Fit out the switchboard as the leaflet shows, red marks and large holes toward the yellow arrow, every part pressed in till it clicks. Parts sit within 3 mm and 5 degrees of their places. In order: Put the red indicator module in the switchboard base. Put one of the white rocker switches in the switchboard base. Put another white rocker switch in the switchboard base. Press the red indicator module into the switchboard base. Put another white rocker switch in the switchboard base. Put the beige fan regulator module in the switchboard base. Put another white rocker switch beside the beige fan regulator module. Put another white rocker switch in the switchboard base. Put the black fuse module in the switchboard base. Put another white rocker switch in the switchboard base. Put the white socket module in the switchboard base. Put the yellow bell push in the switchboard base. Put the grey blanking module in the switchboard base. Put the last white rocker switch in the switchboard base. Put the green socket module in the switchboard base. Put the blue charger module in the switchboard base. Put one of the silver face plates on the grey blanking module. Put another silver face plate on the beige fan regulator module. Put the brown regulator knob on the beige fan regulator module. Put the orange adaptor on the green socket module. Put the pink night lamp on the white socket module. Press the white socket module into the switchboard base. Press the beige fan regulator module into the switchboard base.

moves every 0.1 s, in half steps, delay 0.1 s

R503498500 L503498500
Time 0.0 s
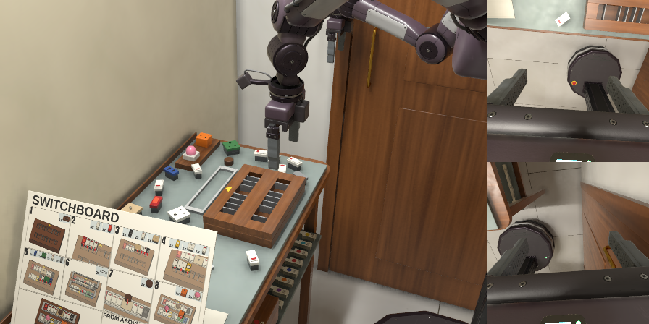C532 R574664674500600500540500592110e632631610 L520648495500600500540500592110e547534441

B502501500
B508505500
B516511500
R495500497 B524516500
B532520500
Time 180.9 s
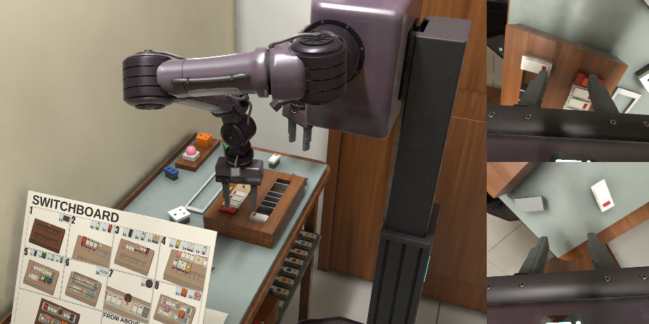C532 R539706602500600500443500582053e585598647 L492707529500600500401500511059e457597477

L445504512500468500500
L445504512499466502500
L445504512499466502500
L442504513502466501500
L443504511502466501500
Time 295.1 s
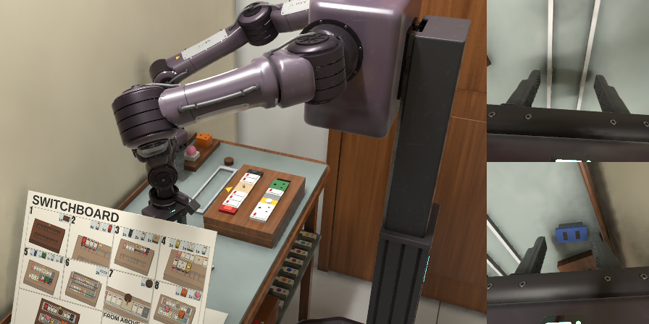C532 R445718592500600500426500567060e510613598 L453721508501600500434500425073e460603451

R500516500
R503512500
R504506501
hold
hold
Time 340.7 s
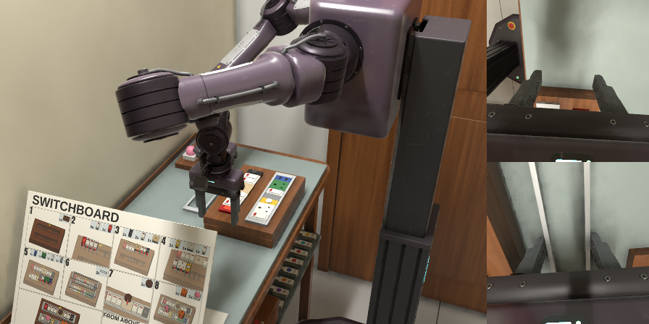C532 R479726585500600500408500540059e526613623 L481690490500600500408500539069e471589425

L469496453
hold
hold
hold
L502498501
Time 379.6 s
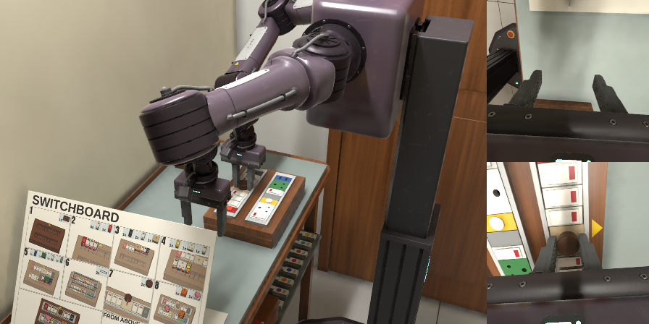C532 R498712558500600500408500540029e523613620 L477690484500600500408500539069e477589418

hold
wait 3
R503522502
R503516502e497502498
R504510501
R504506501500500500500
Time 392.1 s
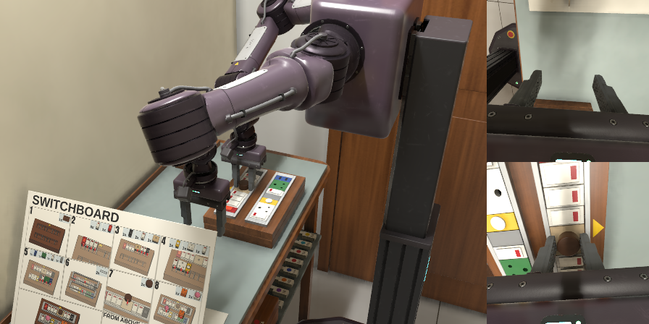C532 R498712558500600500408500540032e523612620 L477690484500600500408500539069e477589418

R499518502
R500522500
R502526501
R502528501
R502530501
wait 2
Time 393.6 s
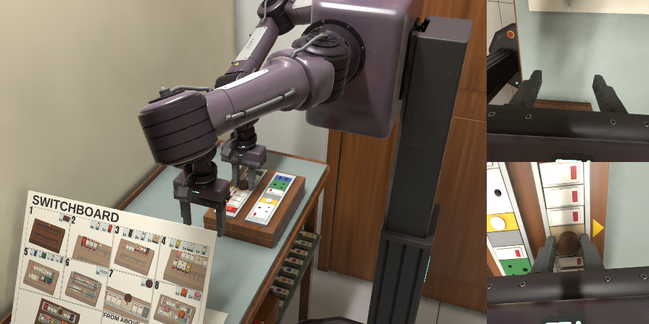C532 R498712558500600500408500540032e523612620 L476690484500600500408500539069e477589418

R502502501
hold
R500500503500500500468
hold
hold
hold
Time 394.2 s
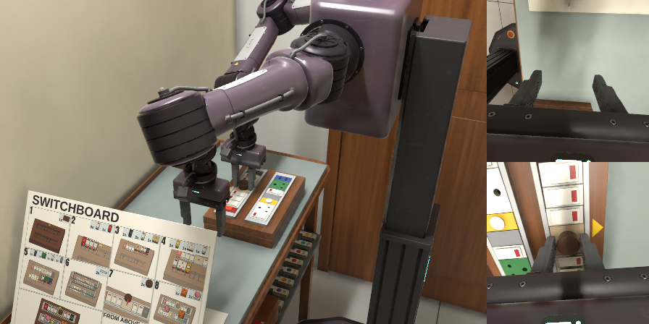C532 R498712558500600500408500540030e523612620 L476690484500600500408500539069e477589418

hold
hold
hold
hold
hold
hold
hold
R502498501
hold
hold
hold
hold
R503496500
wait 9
R502498501499500502514
R502498501499500502511
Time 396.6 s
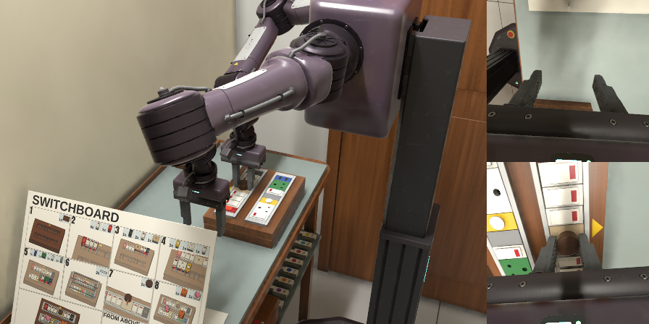C532 R498712558500600500408500540029e523612620 L476690484500600500408500539069e477589418

R502500501
hold
hold
R503498502
R503486502
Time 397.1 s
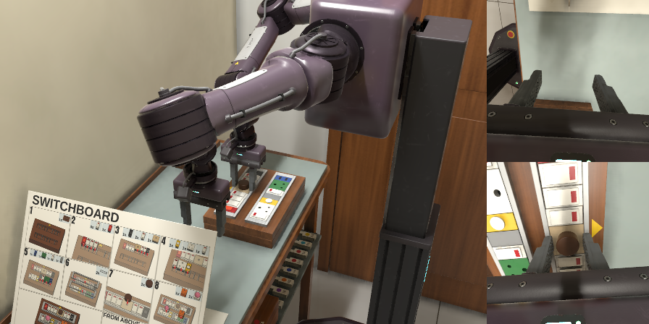C532 R498712558499600500408500540040e523612620 L476690484500600500408500539069e477589418

R502472504500500500509
R499458512
R494454525500500500512e505466521
R483466554
R475484580500500500510
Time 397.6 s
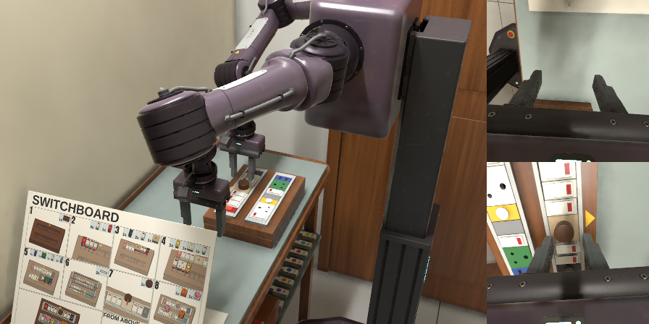C532 R496703562499600500408500540051e526605625 L476690484500600500408500539069e477590418

R471492592
R474494592500500500503
R472492591
R472492588
R470494587e518478516
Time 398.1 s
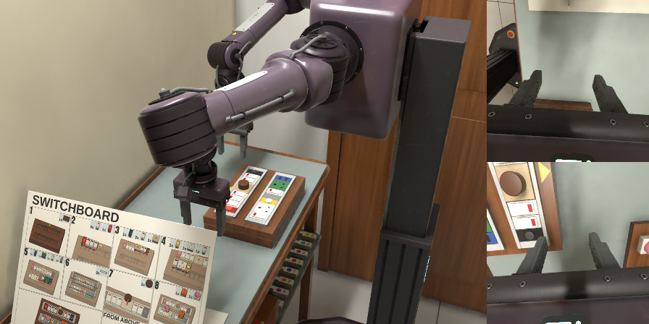C532 R488701586500600500408500540057e536600635 L476690485500600500408500539069e477590417

R466496589500500500500
R466500589
R467502587500500500503
R468504590
R466506589
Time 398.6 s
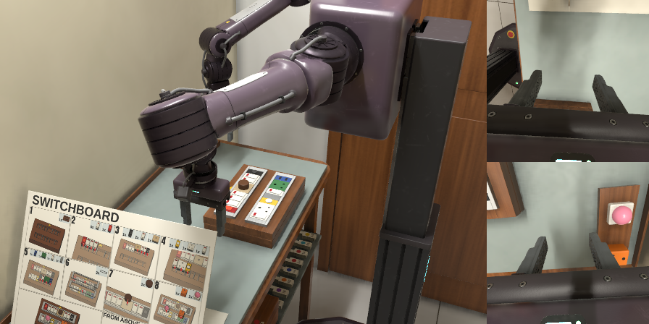C532 R478701611500600499408500540057e539597637 L476690484500600500408500539069e477590417

R465508583
R465510573
R466518562
R471526548
R482530529
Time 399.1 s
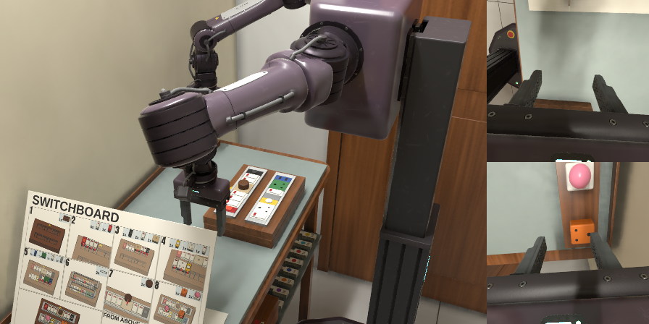C532 R469705631500600499408501540060e533600633 L476690485500600500408500539069e477590417

R492528511
R500516503
R503504500
hold
hold
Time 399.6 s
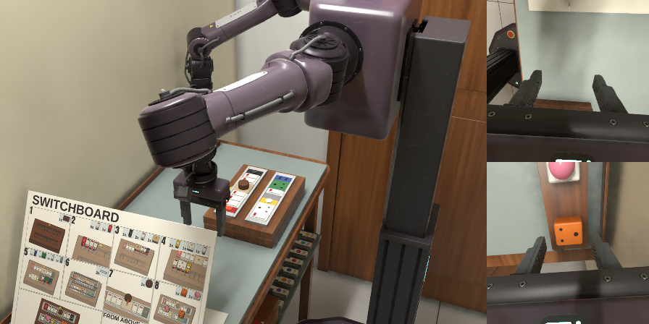C532 R466710634500600499408500540060e531603631 L477690484500600500408500539069e477590417

hold
hold
hold
R504498498
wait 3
R502508501
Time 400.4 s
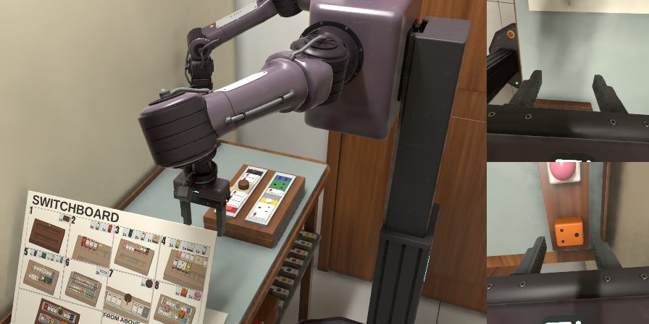C532 R467710634500600500408500540060e531603631 L476690484500600500408500539069e477590417

R502516504
R502520504
R502518501
R503518500
R503516502502502501500
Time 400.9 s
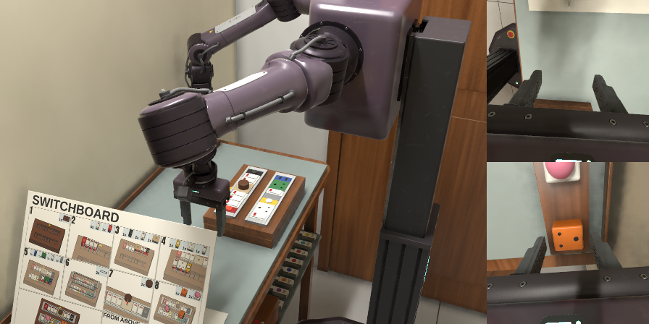C532 R466715634500600499408500540060e530606629 L476690484500600500408500539069e477590417

R502514501
R501514498500500500500
hold
R503502500
hold
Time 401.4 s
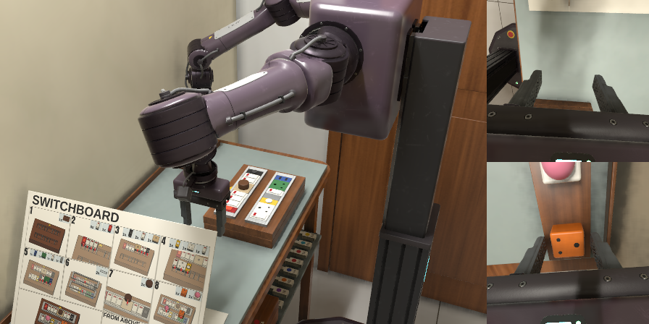C532 R466719634500600500408500540060e529608628 L476690484500600500408500539069e477590417

R504498501500500500460
R503498500500500500460
R503498500500500500460
R503498500500500500460
R503498500500500500460
R503498500500500500490
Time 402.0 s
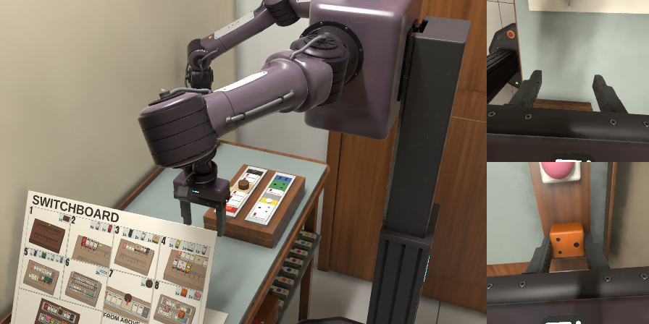C532 R466718634500600500408500540041e529608628 L476690484500600500408500539069e477590417

R504498498500500500490
R504498498500500500490
R503498500
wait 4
R503494500
R503490500
R504490501e497490498
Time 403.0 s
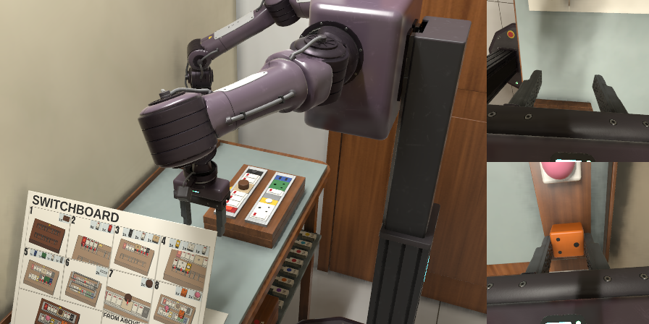C532 R466718634500600500408500540041e529608628 L476690484500600500408500539069e477590417

R504490501
R503486500
R503482500
R503480500
R502480497
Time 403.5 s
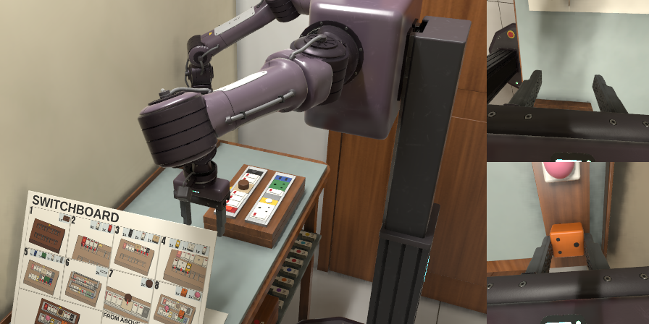C532 R466714635500600500408500540041e530605629 L476690484500600500408500539069e477590417

R504476498
R506470499
R510466497
R511466495
R507478497
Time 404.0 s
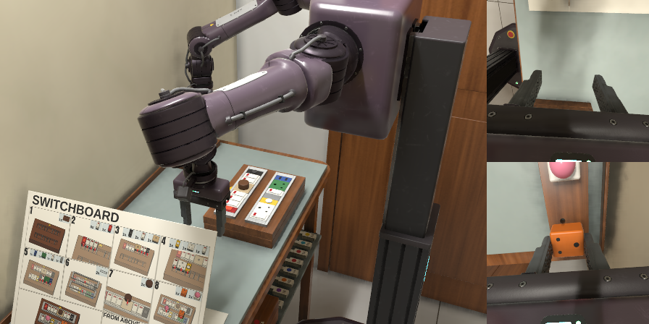C532 R467707634500600500408500540041e533600633 L476690484500600500408500539069e477590417

hold
hold
R521482478
R539466456
R548462446
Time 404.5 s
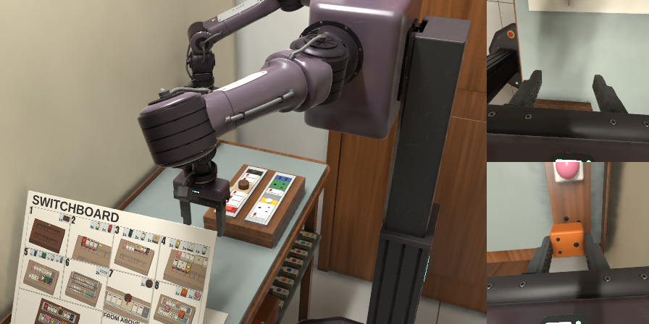C532 R470703630500600500408500540041e537598636 L476690485500600500408500539069e477590417

R553472440
R553484430e521490512
R550492420
R549494417
R551494418
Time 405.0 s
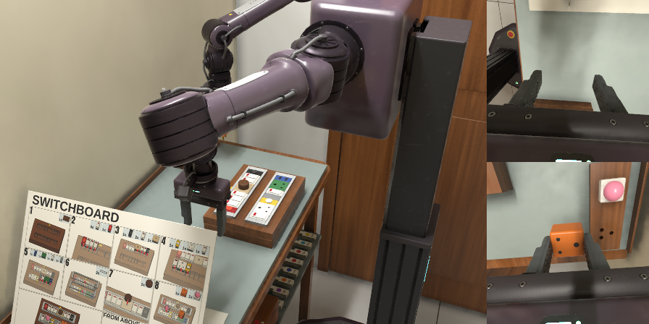C532 R484698612500600500408500540041e544596640 L476690484500600500408500539069e477590418

R550494420
R550494420498498499500
R549494417
R551496421e479506488
R554498428
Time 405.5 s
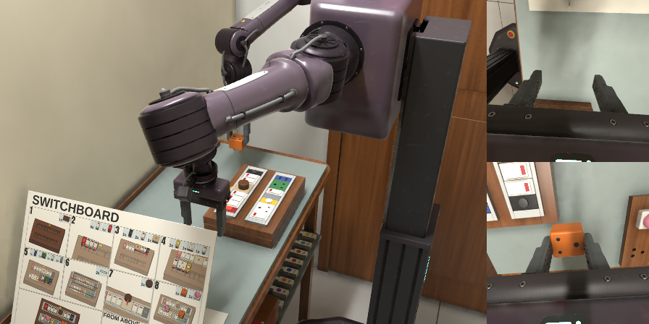C532 R497697589500600499408501539041e542598639 L477690484500600500408500539069e477590418

R557500435
R560500440
R562500441
R560502440
R557506440e461506472
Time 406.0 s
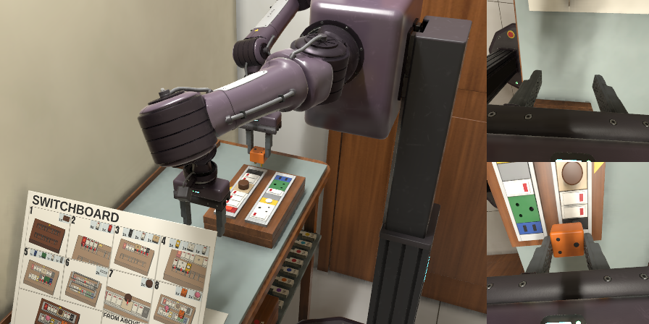C532 R512697572500600499408501539041e537603635 L476690484500600500408500539069e477590418

R545510454e458494470
R532512469
R525514479
R522514484
R513510492
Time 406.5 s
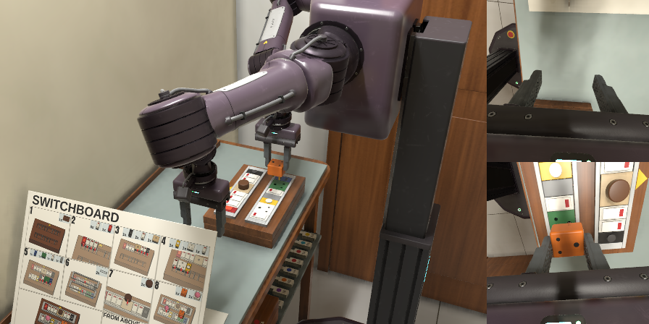C532 R522700561501600499408501539041e530605629 L476690484500600500408500539069e477590418

hold
hold
hold
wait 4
R502502501
R500506500
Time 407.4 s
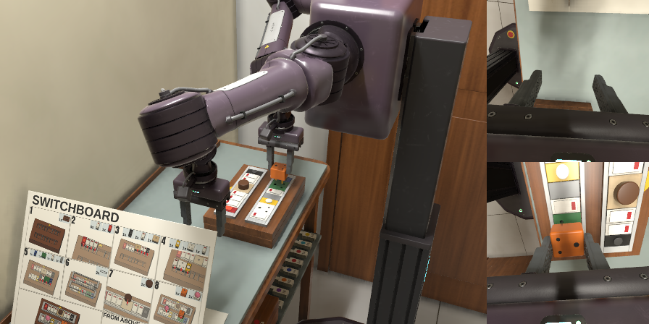C532 R523701561501600499408501539041e530605629 L476690484500600500408500539069e477590418

R500508500
R499506502
hold
hold
hold
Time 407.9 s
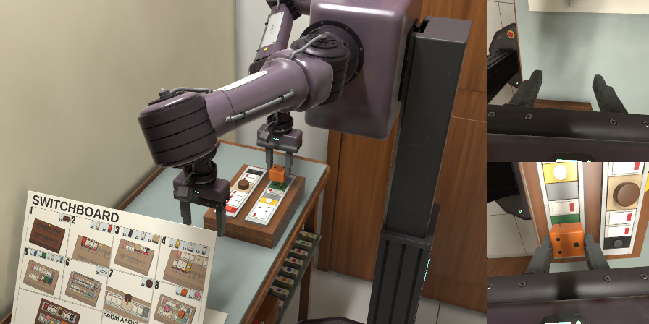C532 R522703561501600499408501539041e530606629 L476690484500600500408500539069e477590418

R503502500501500498500
R503504500
R503504500
R502504501
R502504501
R502504501500498500500
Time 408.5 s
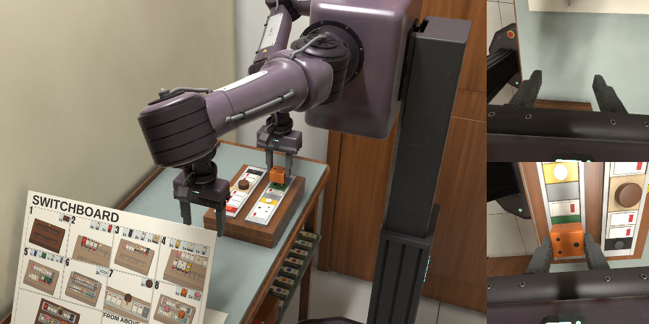C532 R522704561502600500408501539041e529607628 L476690484500600500408500539069e477590418

hold
hold
hold
R504502501
R504506501
R504508501
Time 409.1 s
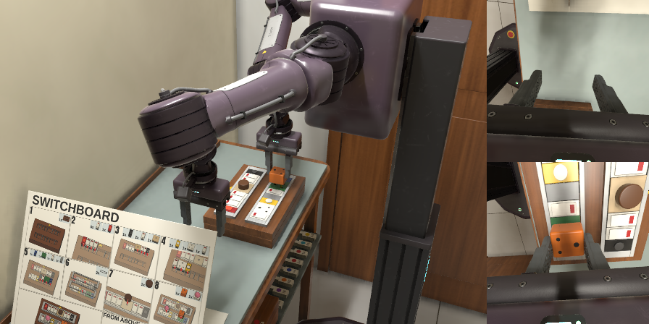C532 R522705561502600500408502538041e529608628 L476690484500600500408500539069e477590418

R504506501
R503504502
hold
hold
R503506502
R504508501
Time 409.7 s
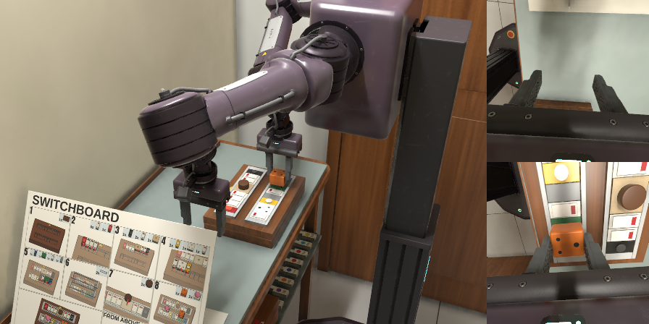C532 R522706560502600500408502538041e530608628 L476690484500600500408500539069e477590418

R504510501
R503510502
hold
R504506501500502500500
hold
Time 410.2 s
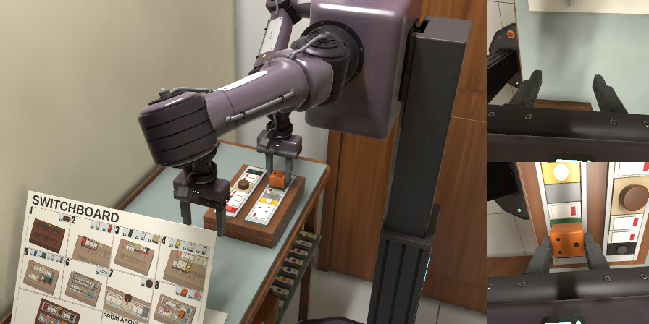C532 R522707560501600500408501538041e530609628 L476690484500600500408500539069e477590418

hold
R504508501
hold
R503510500
R502512501500500500500
R502514501
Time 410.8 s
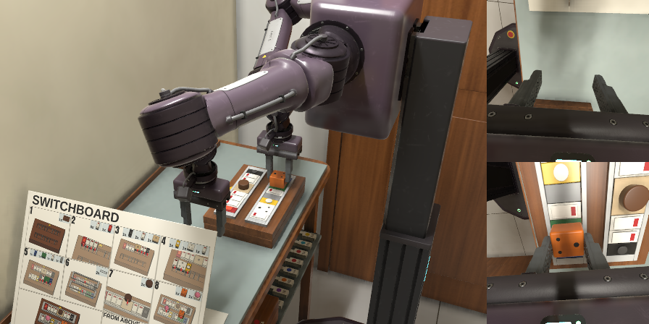C532 R522708560502600500408501538041e529609628 L477690484500600500408500539069e477590418

R502512501
R502512501
R502514501e498500499
hold
hold
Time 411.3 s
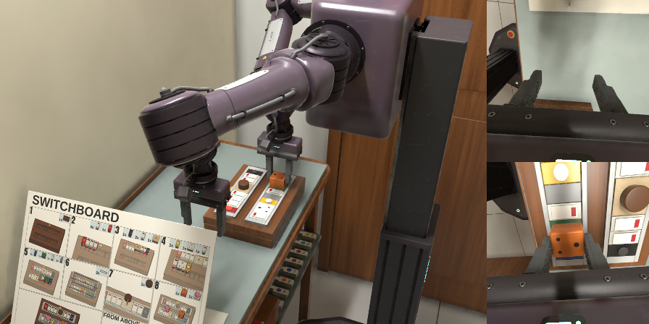C532 R522708560501600500408501538041e529609627 L477690484500600500408500539069e477589418

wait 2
R502516501
R502520501
R502522501
R502524501
R502528501
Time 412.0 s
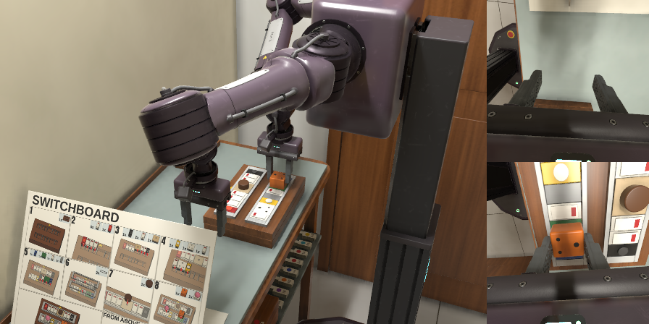C532 R522708560501600500407501538041e529609627 L477690484500600500408500539069e477589418

R502530501
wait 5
R502524501
R502518501
R502510501
R503506502
R503504502
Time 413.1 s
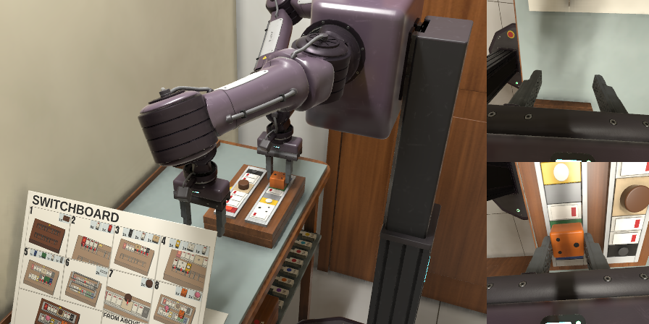C532 R522708560501600500408501538041e529609628 L476690484500600500408500539069e477590418

hold
hold
R502504501498502499509
hold
hold
R502504501500500500500
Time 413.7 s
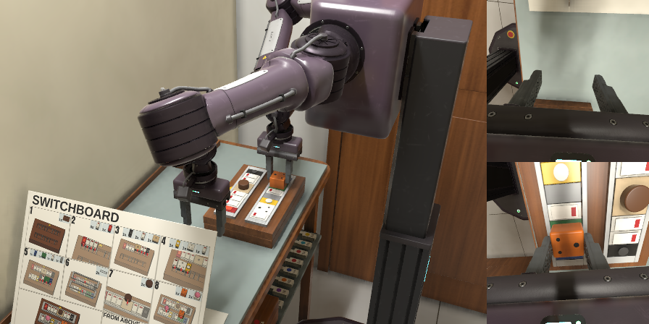C532 R522708560501600500408501538041e530609628 L476690484500600500408500539069e477589418

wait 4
R503502502
hold
hold
R503500502
hold
hold
R503498502
hold
hold
R502500501500500500516
hold
R502502501
hold
hold
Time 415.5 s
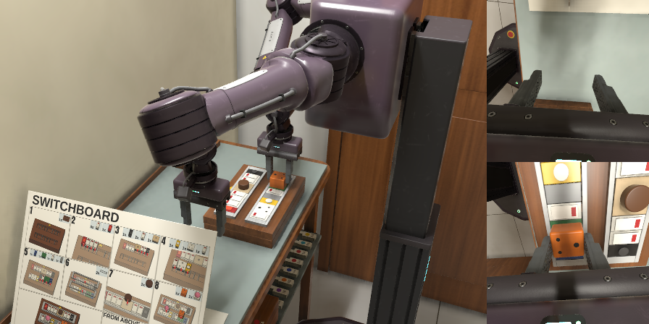C532 R522708560501600499408501538042e530609628 L476690484500600500408500539069e477589418

hold
hold
R504476501500502500500
R499456504
R480456518500502503500
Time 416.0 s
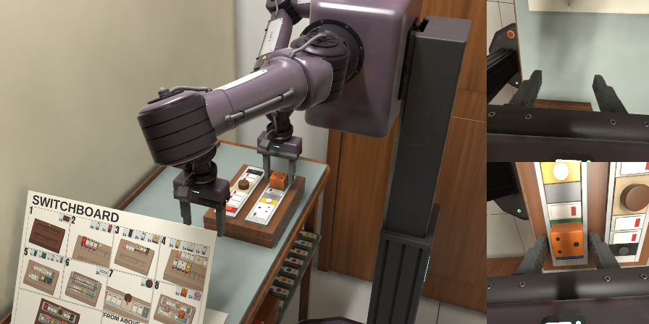C532 R522705561501600499408501539058e530607629 L476690484500600500408500539069e477589418

R460468535502502501505
R443478552500500500500e520462524
R433482560
R430484563
R430488563499500502505
